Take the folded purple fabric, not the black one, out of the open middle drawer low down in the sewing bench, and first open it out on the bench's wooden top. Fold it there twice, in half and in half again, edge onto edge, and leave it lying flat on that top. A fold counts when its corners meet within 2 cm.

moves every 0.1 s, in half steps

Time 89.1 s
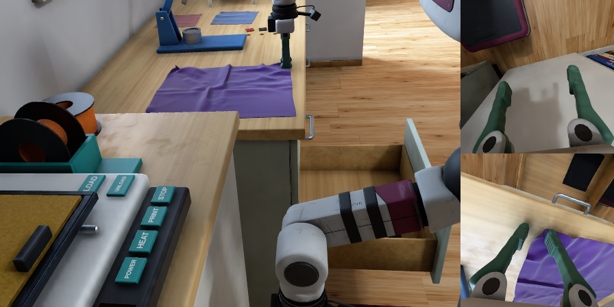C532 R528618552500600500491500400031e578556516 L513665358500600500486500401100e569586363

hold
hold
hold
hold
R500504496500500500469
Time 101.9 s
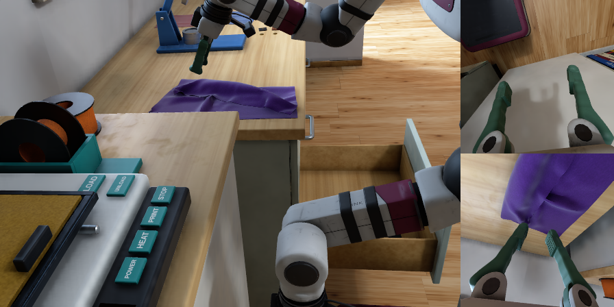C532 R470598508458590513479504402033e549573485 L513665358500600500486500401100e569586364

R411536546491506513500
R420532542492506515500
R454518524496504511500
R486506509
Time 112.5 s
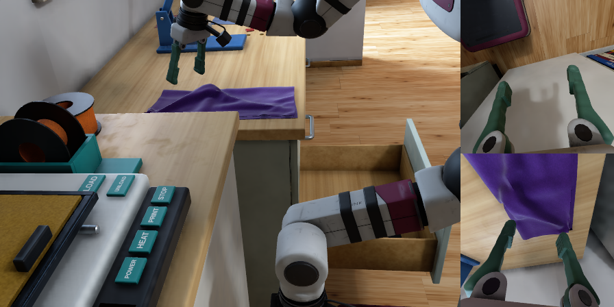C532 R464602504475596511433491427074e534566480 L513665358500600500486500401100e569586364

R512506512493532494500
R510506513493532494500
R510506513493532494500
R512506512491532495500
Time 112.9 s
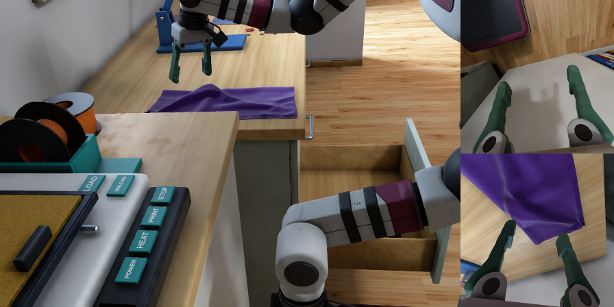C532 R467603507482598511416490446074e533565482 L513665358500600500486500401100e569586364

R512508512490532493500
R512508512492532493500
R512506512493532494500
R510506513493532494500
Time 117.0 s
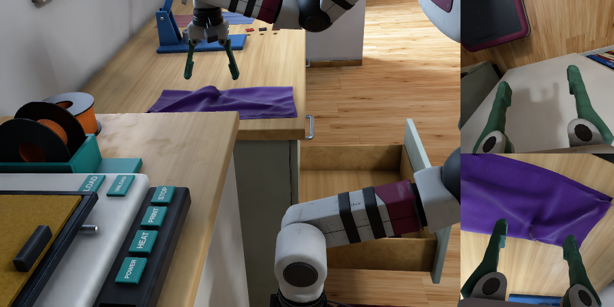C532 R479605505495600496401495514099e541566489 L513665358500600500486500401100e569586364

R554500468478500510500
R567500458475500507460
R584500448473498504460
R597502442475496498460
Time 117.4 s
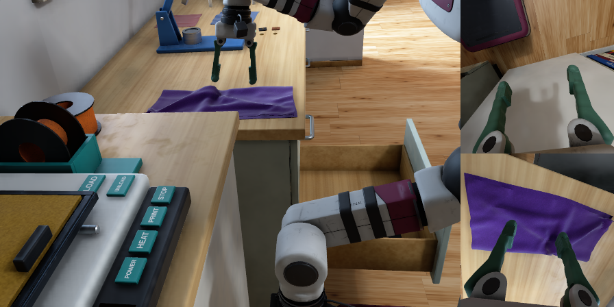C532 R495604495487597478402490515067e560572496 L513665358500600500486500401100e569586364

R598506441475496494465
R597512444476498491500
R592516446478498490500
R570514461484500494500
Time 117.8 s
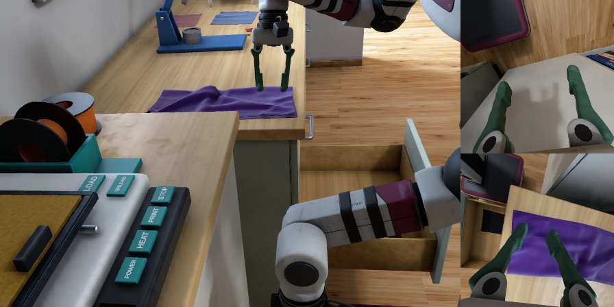C532 R516607483492593463401497515032e580573499 L513665358500600500486500401100e569586364

R544510475490500498500
R521506488
R507502497
hold
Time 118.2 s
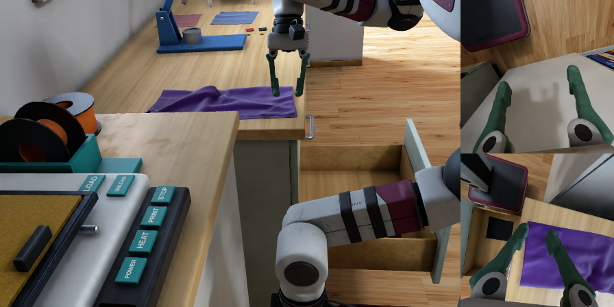C532 R522608479492591459401498515032e587573499 L513665358500600500486500401100e569586364

R500500500
R502502499500500500495
R506516493504496505500
R510530489508494507500
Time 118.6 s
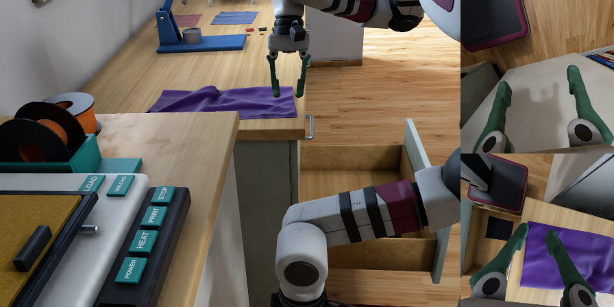C532 R522610479492591460401497513030e587574497 L513665358500600500486500401100e569586364

R510534489508494507500
R509532491508494503500
R506528495507496501500
R502522499
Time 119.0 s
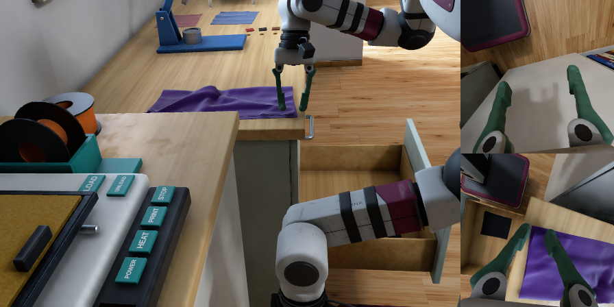C532 R524617477490593465401493509027e589580486 L513665358500600500486500401100e569586364

R500512500504500500500
hold
R498504501500500500500
hold
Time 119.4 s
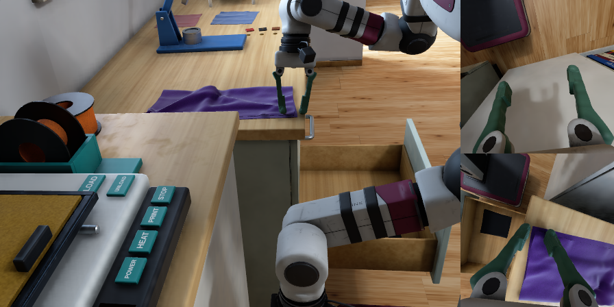C532 R524618477490594466401493509027e589581484 L513665358500600500486500401100e569586364

hold
R495504503500500500473
R490504502
R486504502
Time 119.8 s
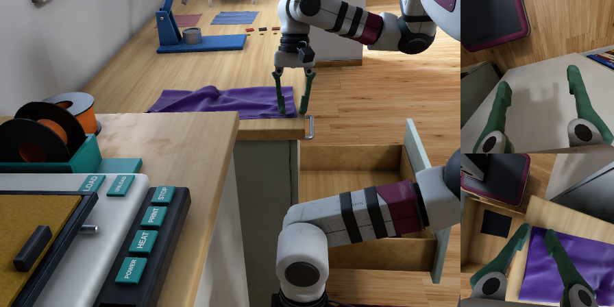C532 R524618477491594466401493509028e588581484 L513665358500600500486500401100e569586364

R484506503
R486506502
R487506501
hold
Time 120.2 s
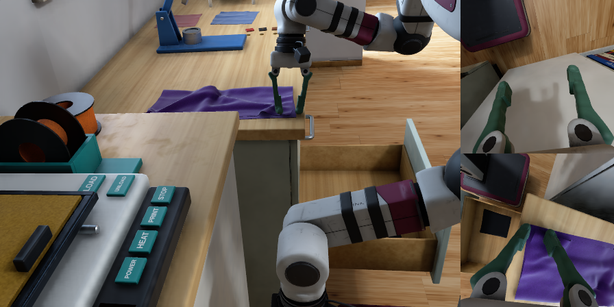C532 R522618477491594466401494509023e586581484 L513665358500600500486500401100e569586364

hold
hold
hold
hold
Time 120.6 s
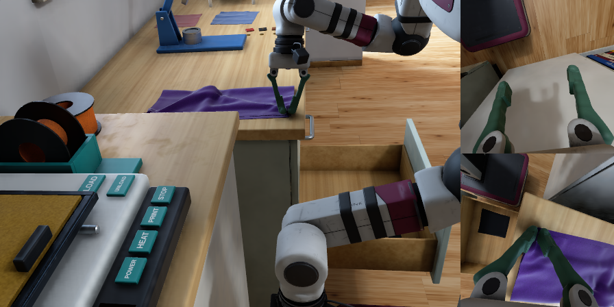C532 R521618477490594466401493509002e585581484 L513665358500600500486500401100e569586364

hold
hold
hold
R481482502500502504500
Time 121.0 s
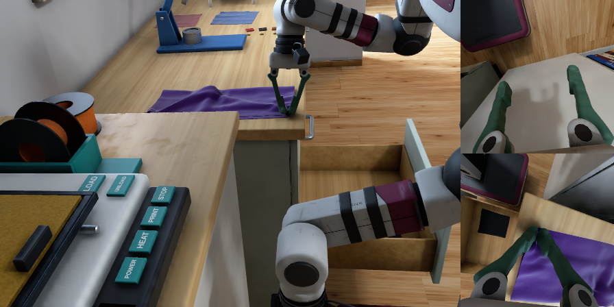C532 R521618477490594466401493509002e586581484 L513665358500600500486500401100e569586364

R460464505502504508500
R449454508503504507500
R444450508504502509500
R435442508507502515500
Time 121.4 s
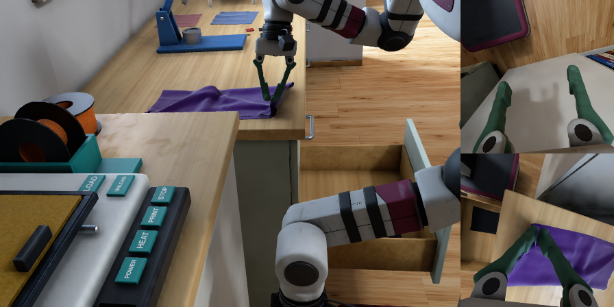C532 R511609479484594469402486511002e577579488 L513665358500600500486500401100e569586364

R425438510508502518500
R417442512508502518500
R411452513508504518500
R407466513510506513500
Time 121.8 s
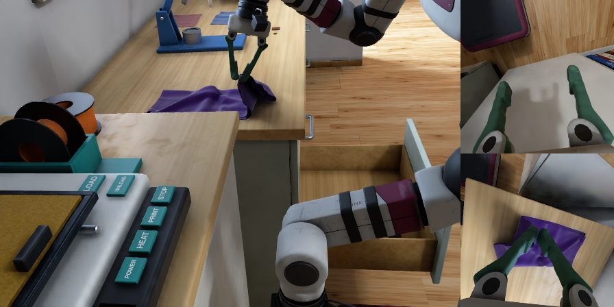C532 R493596482471592475404473511002e563576490 L513665358500600500486500401100e569586364

R404478512511508506500
R402498512511508504500
R405516513512508503500
R407534514514508502500
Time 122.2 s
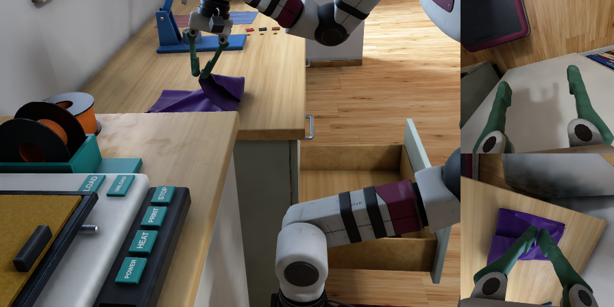C532 R472595485468593483406470514002e544572482 L513665358500600500486500401100e569586364

R412546514517508503500
R417556512519506507500
R427558510521502508500
R457538507
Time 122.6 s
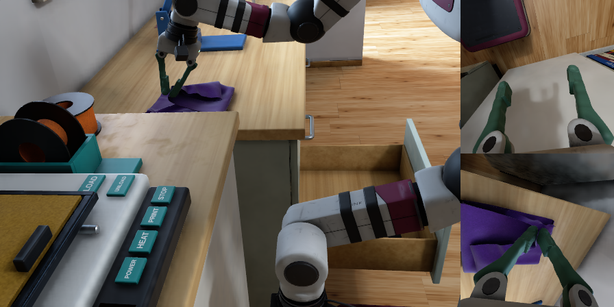C532 R454607488466594496407467514002e531566473 L513665358500600500486500401100e569586364

R488512503506500504500
hold
R503502501
hold
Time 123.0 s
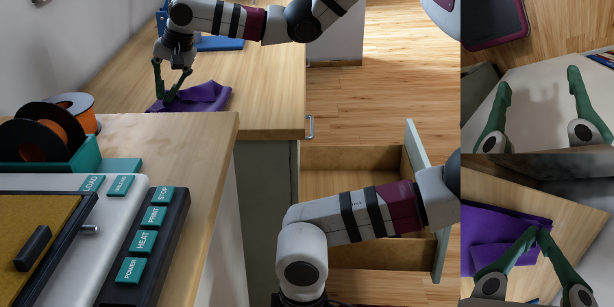C532 R452608489464593499407465513002e530565472 L513664358500600500486500401100e569586364

hold
hold
hold
hold
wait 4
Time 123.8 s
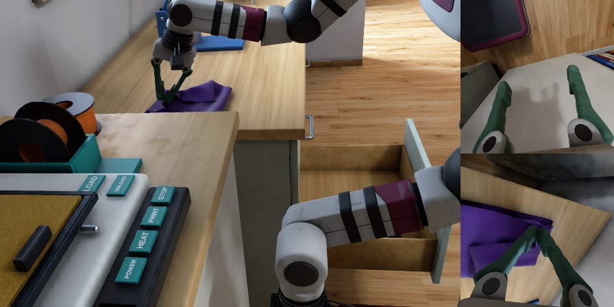C532 R452608489464593499407465513002e530565472 L513665358500600500486500401100e569586364

hold
hold
hold
hold
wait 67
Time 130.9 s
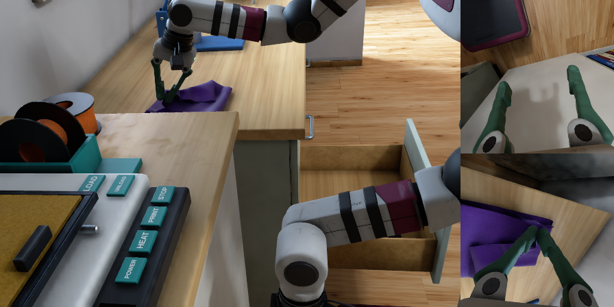C532 R452608489464593499407465513002e530565472 L513665358500600500486500401100e569586364

R486504502502502504500
R473510504505502506500
R469512505507502506500
R472512506506502504500
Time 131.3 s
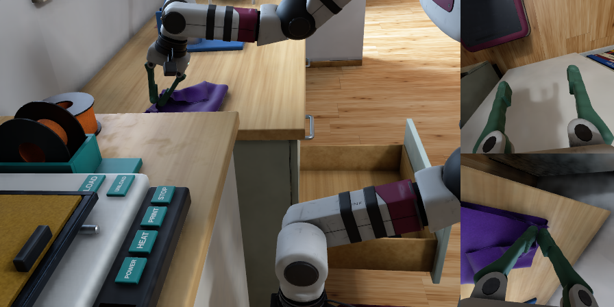C532 R447611490462592502409462513002e527563471 L513665358500600500486500401100e569586364

R478512504505502502500
R484514503
R488516503
R487514501
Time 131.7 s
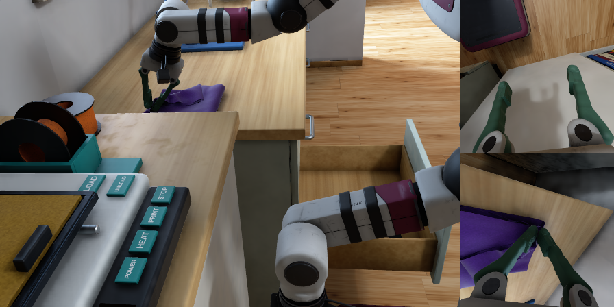C532 R443614490462592504409461513002e523559469 L513665358500600500486500401100e569586364

hold
R497502499
hold
hold
hold
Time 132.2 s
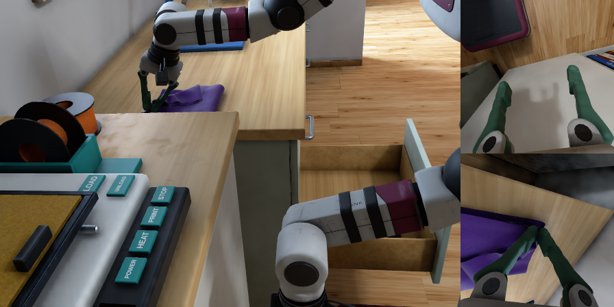C532 R442615490461592504409461513002e522557469 L513665358500600500486500401100e569586364

R500500500502500499500
hold
hold
hold
hold
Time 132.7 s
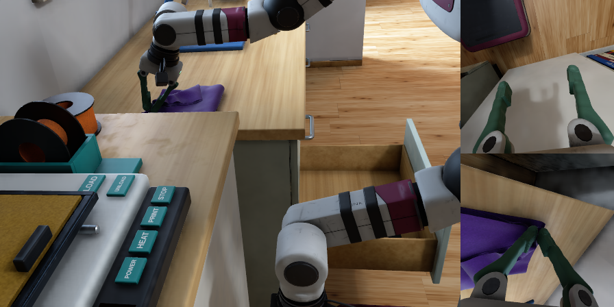C532 R442615490462592505409461513002e522557469 L513665358500600500486500401100e569586364

hold
R496500500
R491500500
hold
hold
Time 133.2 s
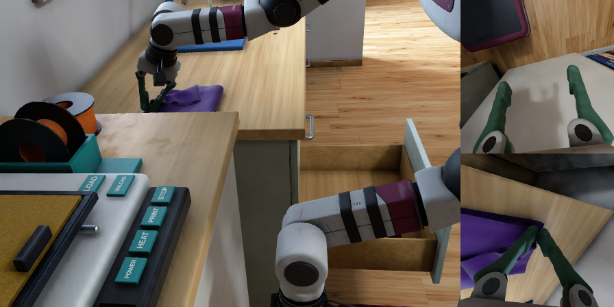C532 R441615490462592505409461513002e520555468 L513665358500600500486500401100e569586364

hold
R500500500
R498498501499500503520
R492496502499500507500
R489494501498500510500
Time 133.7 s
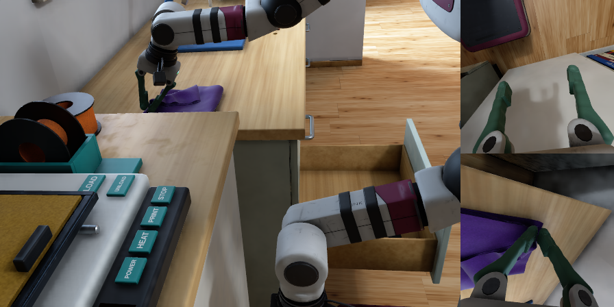C532 R441614490459591505410459513002e521556469 L513665358500600500486500401100e569586364

R489490501500498509500
R494482501
R500466500502494499500
R510456502505488491500
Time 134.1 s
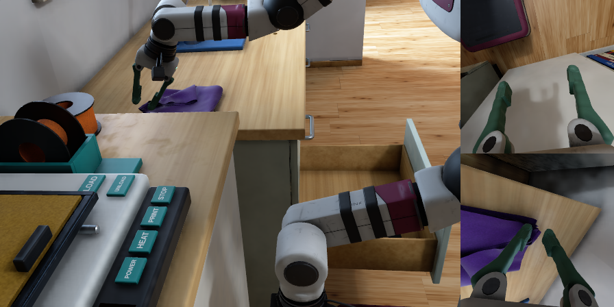C532 R439610491456590504411456511022e522557470 L513665358500600500486500401100e569586364

R526460508507484486500
R536466512510482484500
R539468513510478484500
R533472509509480487500
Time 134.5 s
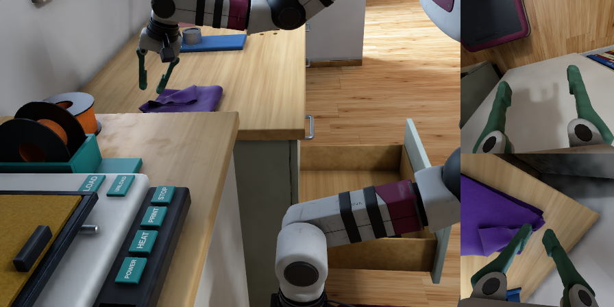C532 R445603492464593505407464497022e523558473 L513665358500600500486500401100e569586364

R518486505
R505498502501496497500
hold
R500500500499500498500
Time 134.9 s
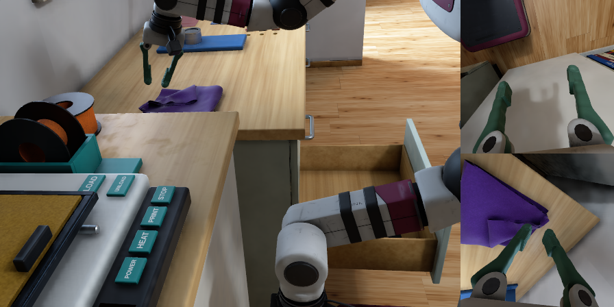C532 R448600493468595505406468489022e524558473 L513665358500600500486500401100e569586364

hold
hold
R511502504497514495510
R522504510494528492500
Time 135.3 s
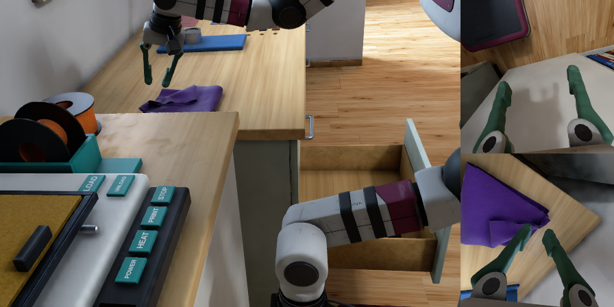C532 R449600493469595505405469491022e523558473 L513665358500600500486500401100e569586364

R527504512492532488500
R529506511493532485500
R527504510495534485500
R527504510495534485500
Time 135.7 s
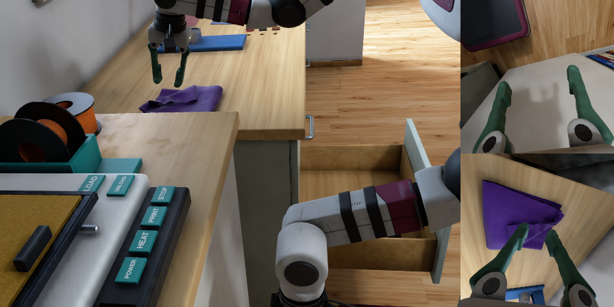C532 R455601496481598507404480520032e523557474 L513665358500600500486500401100e569586364

R527504510496534486500
R527504510496534486500
R527502510495532489500
R527502510495532489500
